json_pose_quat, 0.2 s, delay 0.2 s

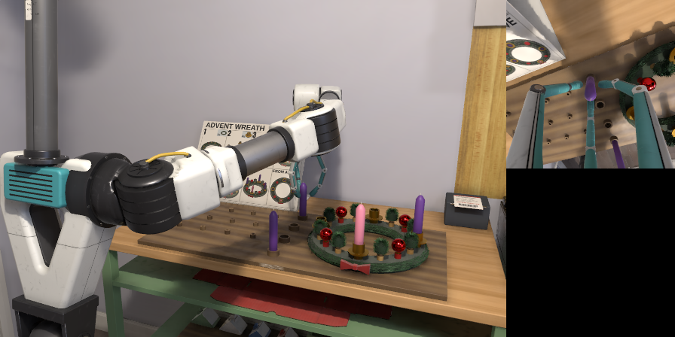R 721 -285 951, 0 0 -100, -76 -65 0, 36, tips 0 -25 199, 21 12 199, -21 12 199. Base. Camera -540 -656 1371, 89 38 -25, 39 -92 -1
{"arm": {"position": [0.721, -0.285, 0.951], "rotation": [0.001, -0.907, 0.421, 0.002], "gripper": 0.036, "thumb": [0.000, -0.025, 0.199], "index": [0.021, 0.012, 0.199], "middle": [-0.021, 0.012, 0.199]}, "base": [0.000, 0.000, 0.000]}

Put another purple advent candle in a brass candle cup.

{"arm": {"gripper": 0.021, "thumb": [0.000, -0.017, 0.198], "index": [0.012, 0.007, 0.197], "middle": [-0.011, 0.007, 0.197]}}
